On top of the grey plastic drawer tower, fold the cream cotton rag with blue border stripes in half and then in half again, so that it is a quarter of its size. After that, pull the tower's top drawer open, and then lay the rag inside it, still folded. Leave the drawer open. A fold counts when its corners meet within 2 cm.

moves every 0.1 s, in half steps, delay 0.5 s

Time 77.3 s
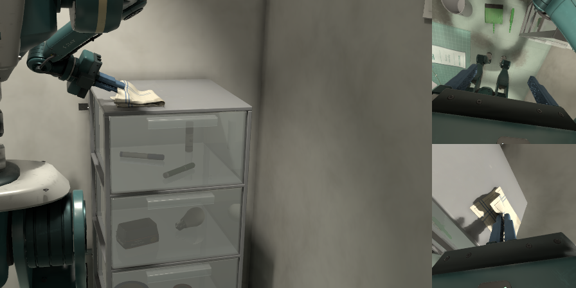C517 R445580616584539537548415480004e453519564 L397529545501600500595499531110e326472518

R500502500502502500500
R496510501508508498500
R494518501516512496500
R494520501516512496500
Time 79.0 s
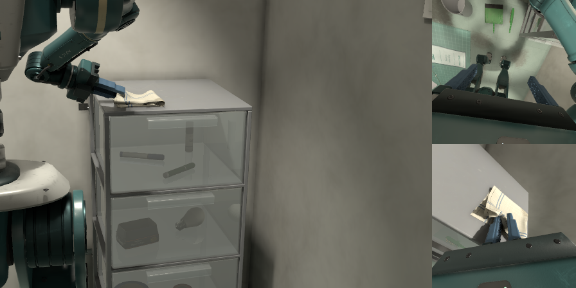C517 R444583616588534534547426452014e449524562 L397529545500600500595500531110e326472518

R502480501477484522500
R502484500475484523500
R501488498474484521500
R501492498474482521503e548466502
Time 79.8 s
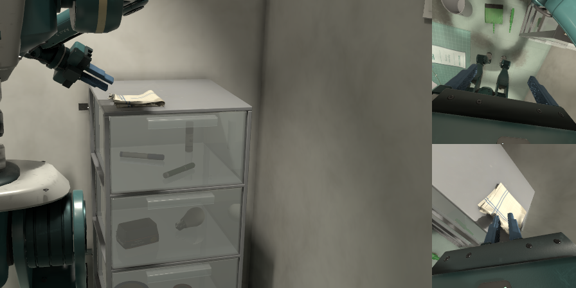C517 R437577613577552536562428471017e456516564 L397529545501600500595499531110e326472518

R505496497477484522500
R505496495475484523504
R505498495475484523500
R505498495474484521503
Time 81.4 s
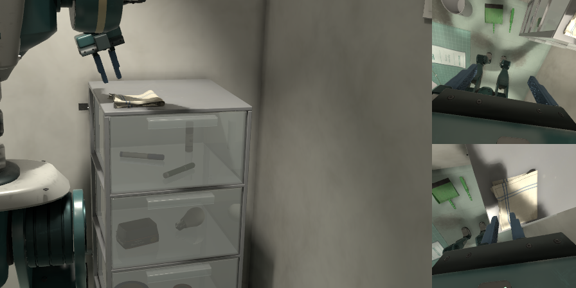C517 R439574610528595512589469534025e484507560 L397529545501600500595499531110e326472518

R511512512502534514500
R511512510500534515500
R509510512500534515500
R509512512502534514496
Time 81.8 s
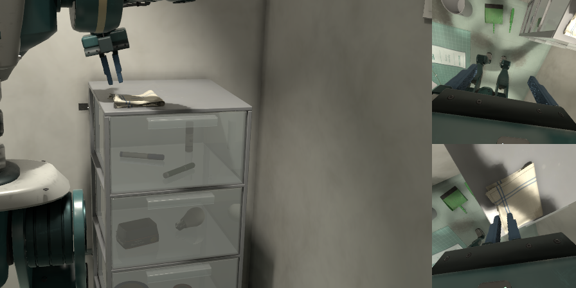C517 R441576612522597506597478512015e485509560 L397529545500600500595500531110e326472518

R511514512502534514500
R511518512501532512500
R508524508501526510500
R505528505500518506500
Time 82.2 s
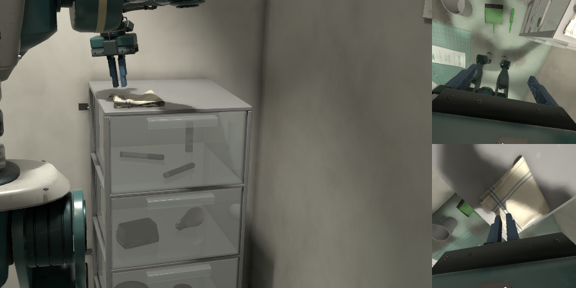C517 R443579614512599502598488487011e487512559 L397529545500600500595499531110e326472518

R503528503501508504500
R498524500500502502509
R497514503
R491504504500500500516
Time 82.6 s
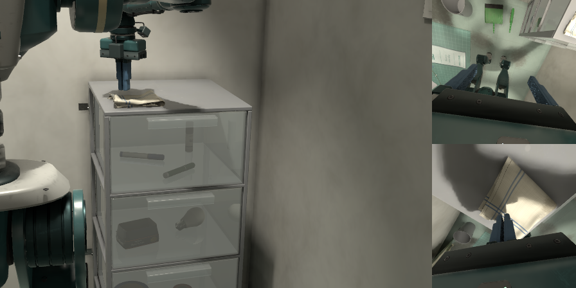C517 R446582617502600500593498462004e489514558 L397529545500600500595500531110e326472518

R489502505
R489502505500500500511
R491502504
R491502504500500500512
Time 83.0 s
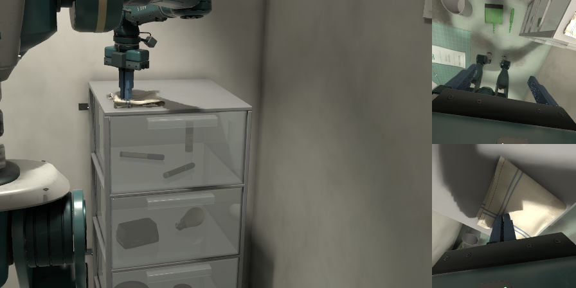C517 R446588618498600501589502455006e490517557 L397529545500600500595500531110e326472518

R489500505
R489500505500498500511
R491502504
R491502504
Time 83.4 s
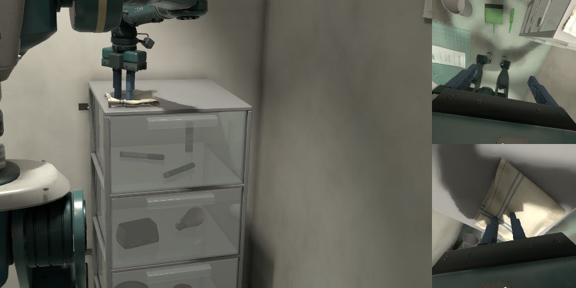C517 R444588619498600501589502455031e487517558 L397529545500600500595500531110e326472518

R493502504
R497498503
R502482500500502500500
R503466495500506500496
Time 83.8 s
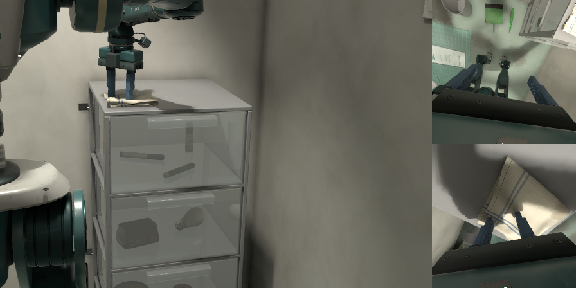C517 R442588620498600501589502455051e485518559 L397529545500600500595500531110e326472518

R504458484500516500497
R508460475500526500496
R511462470500532500500
R511466470500532500500
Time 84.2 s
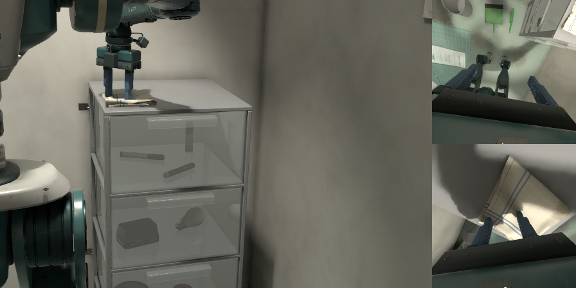C517 R441588620498600500589502455052e484518559 L397529545500600500595499531110e326472518

R506480482500520500500e517486494
Re504490499
hold
hold
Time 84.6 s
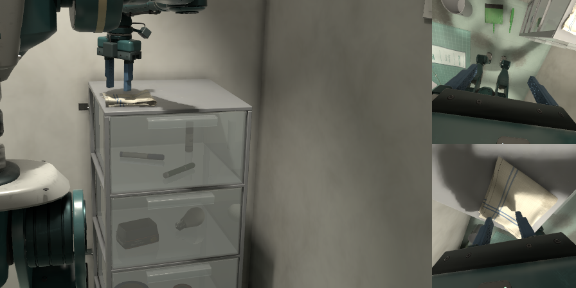C517 R442580617499600501584502446046e488514558 L397529545501600500595499531110e326472518

hold
hold
hold
R520500481511504510500
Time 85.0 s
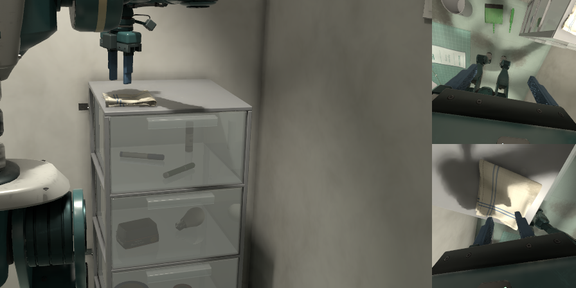C517 R443576613499600502574502433046e493511556 L397529545501600500595499531110e326472518

R540500463523508519500
R552498454528510522500
R548498453526510522500
R546500453527510524500
R548500453527508524500
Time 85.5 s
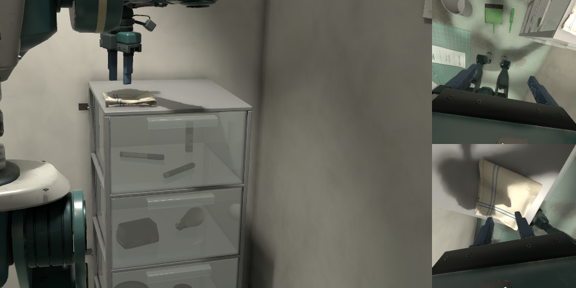C517 R443576613499600501575502434046e493511556 L397529545501600500595499531110e326472518

R548498453528508522500
R546498455526508522500
R546500455526508522500
R548500455527510524500
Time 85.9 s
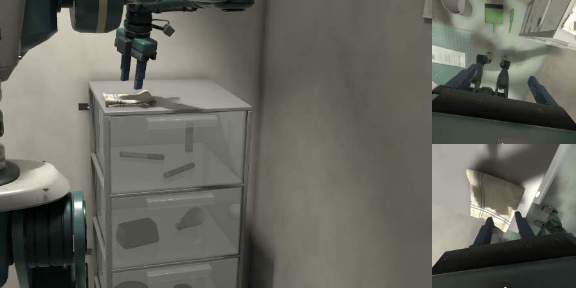C517 R452576604484597520568525431046e514511541 L397529545501600500595499531110e326472518

R546502455527510524500
R541502459526508520500
R526502473516504513500e510496444
Re505514472
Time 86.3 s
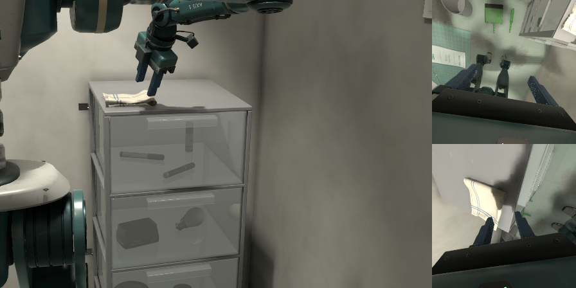C517 R462575594470586540557550435046e529509519 L397529545501600500595499531110e326472518

Re503520489
R500502500500500500500e501522489 Le500500500
Re499522488
Re499522490
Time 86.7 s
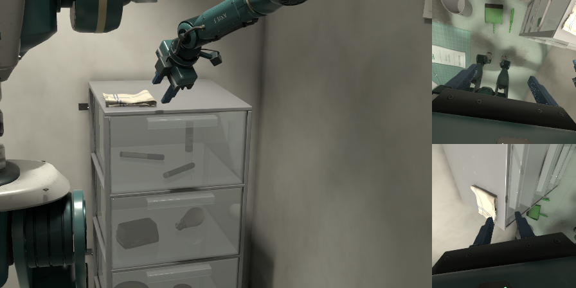C517 R472576585460571558542571443046e535503499 L397529545501600500595499531110e326472518

Re501522487
Re499526488
R503502497502500501497e499524482
R514512488513502511500e499514465
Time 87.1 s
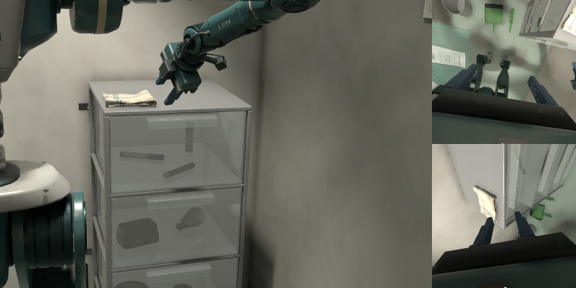C517 R473576584459568560540573445046e535507494 L397529545501600500595499531110e326472518

R524524481523506519500
R524540488528506522500
R510550499528502522500e499514513
R498552509523500517500e501484570
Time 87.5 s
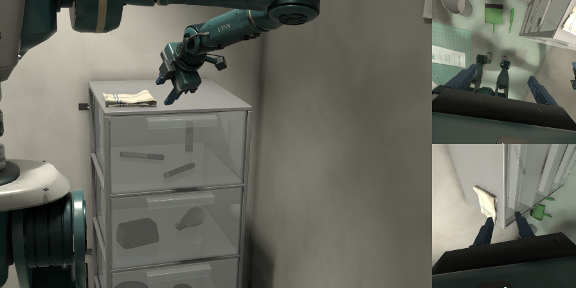C517 R473576584459568560541573445046e535512492 L397529545500600500595500531110e326472518

R498548515519500512500e495464617
R499546519517502508500e482470631
R493542522515500509500e471492621
R488538534510500508500e461510607
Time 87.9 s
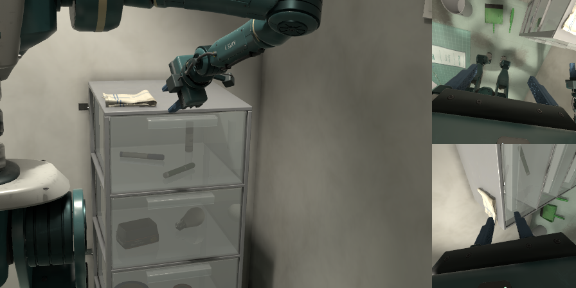C517 R477581581454553571530585456043e535515485 L397529545501600500595499531110e326472518

R485530539507500504500e466522577
R488516526
hold
hold
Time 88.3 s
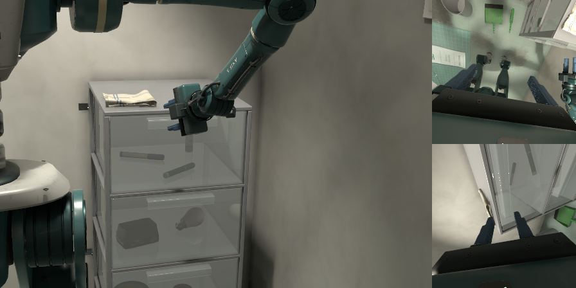C517 R477591583449537578521593469043e533511505 L397529545500600500595499531110e326472518

hold
R498500507
R496500516
R495500520
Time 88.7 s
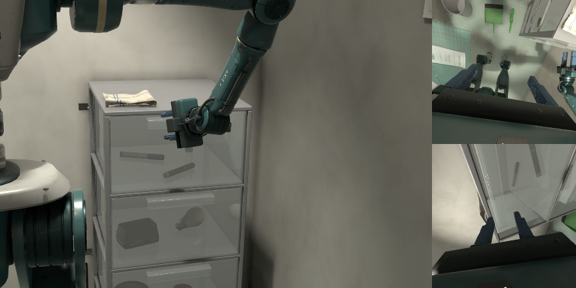C517 R474598590448531579517595474043e527514522 L397529545500600500595500531110e326472518

R494500518
R494498518e498508500
R494498518
hold
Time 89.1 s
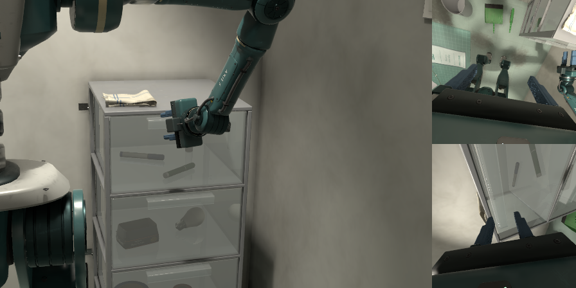C517 R474598590448531580517595474043e527514522 L397529545500600500595500531110e326472518

R497500505500500502500
hold
hold
R499500504498500500491
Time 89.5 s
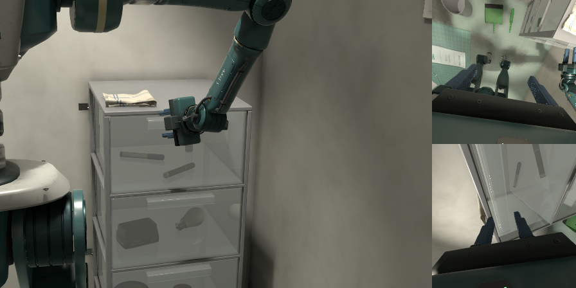C517 R473598595448531579517595475043e526515524 L397529545501600500595500531110e326472518

hold
R499500502
hold
hold
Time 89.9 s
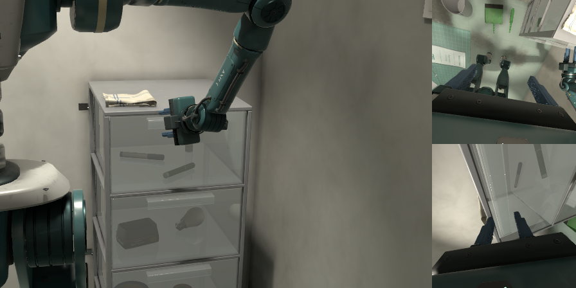C517 R473598595448530580517595475043e525515524 L397529545500600500595499531110e326472518

R498502500500500498466
hold
R500500500500500500500
hold
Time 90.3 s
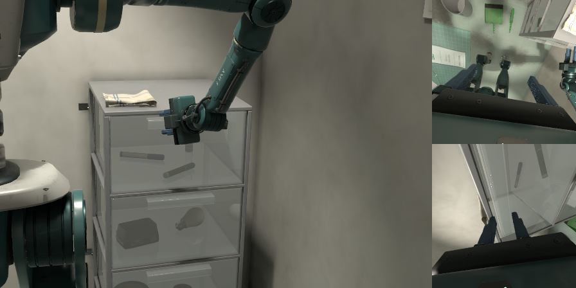C517 R473598596448530580517595474034e525515524 L397529545500600500595500531110e326472518

hold
hold
R502500493
R504500484
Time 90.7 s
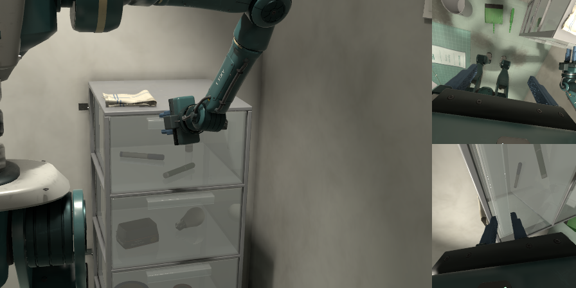C517 R473598596448531580517595474029e525515524 L397529545500600500595500531110e326472518

R509500469497500497500e513498472
R513500455495500495500e520492458
R520500439
R522502431492500494500
R523502428492500492500
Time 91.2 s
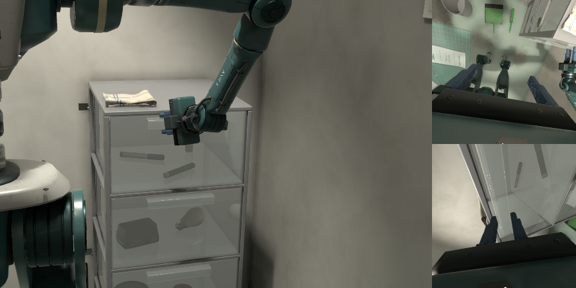C517 R473598595448530580516595475029e525515524 L397529545500600500595500531110e326472518

R523502428491500490500
R523502428491500490500
R523502430491500490500
R523502428491500490500
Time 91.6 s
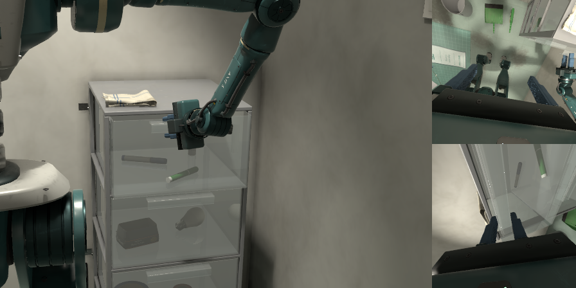C517 R476598585448530580516595474029e529514518 L397529545500600500595500531110e326472518

R523502428491500490500e507468471 Le500500500
R525502428491500490500
R523502430489498490500
R523502430491498490500
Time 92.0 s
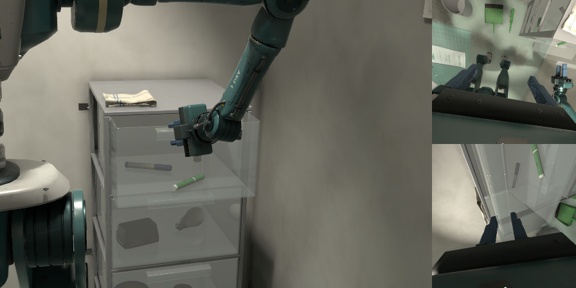C517 R481598570448534579517594471030e532510510 L397529545500600500595500531110e326472518

R523502430491498490500e500476485
R523502434e500478492
R519504444492498492500e500478498
R516504457492498492500
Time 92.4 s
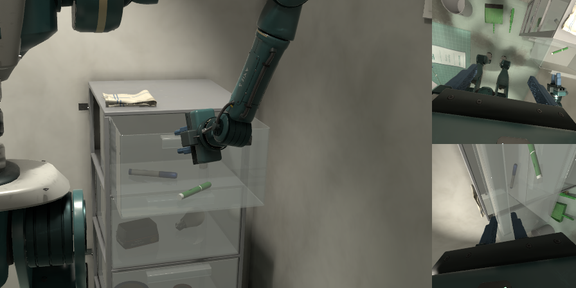C517 R486598555449538577519593468030e533505505 L397529545500600500595500531110e326472518

R512504468
R508504482
hold
hold
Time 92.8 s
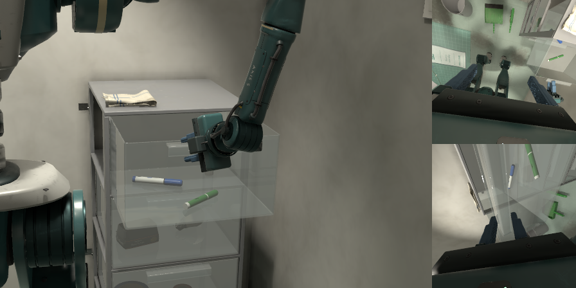C517 R490597542450541576521591465030e534502503 L397529545500600500595500531110e326472518

hold
R505504495
R504504493494500493514
R504504491
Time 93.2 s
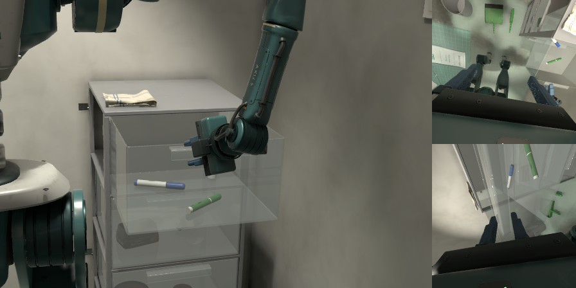C517 R492597537450542576522591464031e533501504 L397529545500600500595500531110e326472518

R501500496497498495509
R503500495497498497500
R504494491495500495500
R505476480487500491500
R508454473480500487500
R505432486480498485500
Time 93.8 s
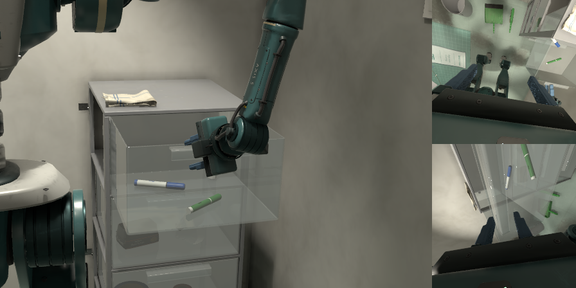C517 R492598535451544575523590462045e533500503 L397529545500600500595500531110e326472518

R496424509483494484500
R486438543491486480500
R477456570496480474500
R474466585496476470500
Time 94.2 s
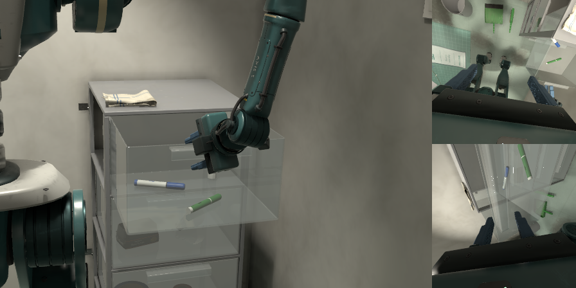C517 R493596533453550572528587458046e533494500 L397529545500600500595500531110e326472518

R473470587496476470503
R472472585496476470500
R472472584495476472500e519538487
R472474585495476472500e524550506
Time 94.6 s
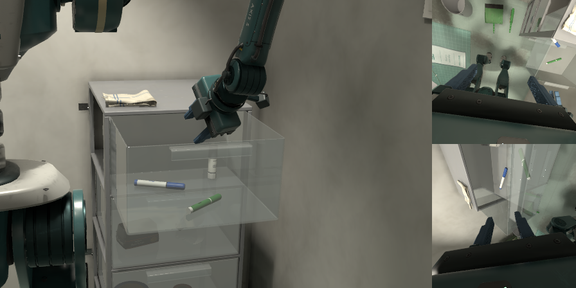C517 R493581535457564564541576450046e527472491 L397529545500600500595500531110e326472518

R470478584494474475500e521548540
R474486585492474475500e517552560
R471488582488472478500e515572568
R471492580487470481500
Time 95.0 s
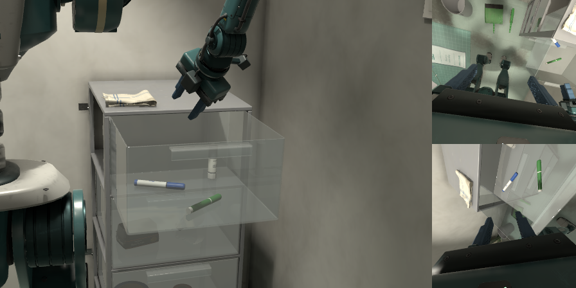C517 R487575553462575554565563458049e526469490 L397529545500600500595500531110e326472518

R471494580485470481500
R472498577485470483500
R475498579485470483500
R475498579485472481500
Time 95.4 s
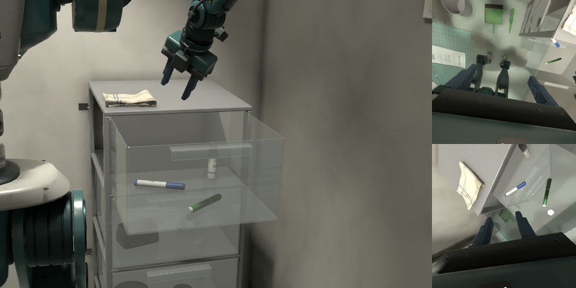C517 R480571572468584543583547470049e530480496 L397529545501600500595499531110e326472518

R472500577485472481500
R470500578485470481500
R468498578487468481500
R468500578487468481500
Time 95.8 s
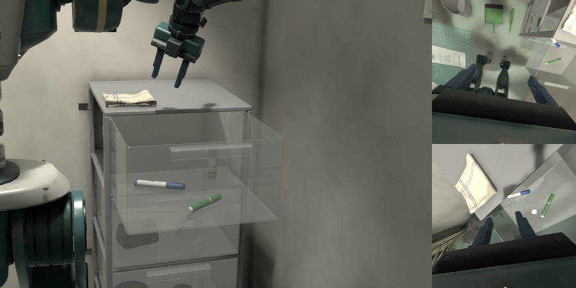C517 R474569589472592527594532486049e531504513 L397529545500600500595499531110e326472518

R471506573487472481500
R480532552492480485500
R491556531498488490500
R502546514
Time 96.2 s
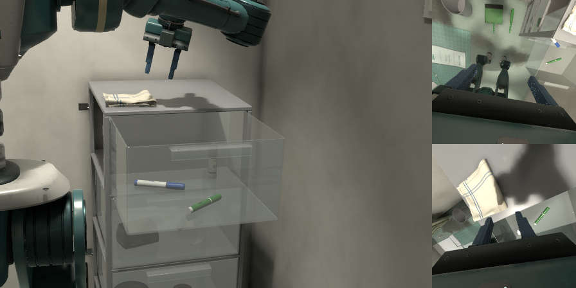C517 R468569606480597511598519505049e515528535 L397529545500600500595500531110e326472518

hold
hold
R502500500
hold
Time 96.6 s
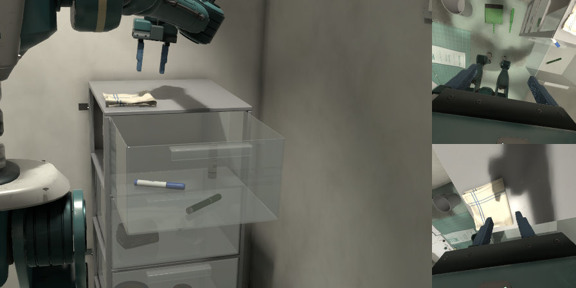C517 R461571621491600498597509524049e494528552 L397529545501600500595499531110e326472518

hold
R500524500
R500546500
R498550500
